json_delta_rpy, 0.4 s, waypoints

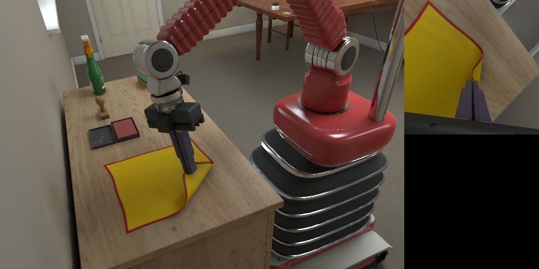R 599 195 908, -12 17 -98, -57 79 21, 2. Camera 769 758 1399, -29 -78 -56, -92 39 -6

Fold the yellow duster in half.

{"arm": {"position": {"x": 21.5, "y": -47.3, "z": 0.8}, "rotation": {"roll": 4.3, "pitch": 3.1, "yaw": -24.0}, "grip": 0.00}}
